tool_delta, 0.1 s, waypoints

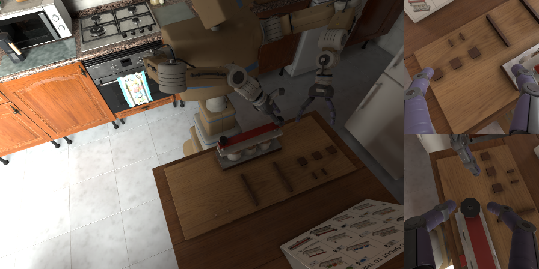R 267 744 590, 64 77 2, 4 -1 -100, 46, tips 0 -32 146, 0 31 146. L 414 763 580, -9 80 -59, -99 0 15, 120, tips 0 69 147, 0 -67 149. Base. Camera 963, -6 82 57, 100 7 0

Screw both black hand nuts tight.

R487533457495487508501t500500500i500500500 L516529485514481478479t500490498i500511498 B500500500
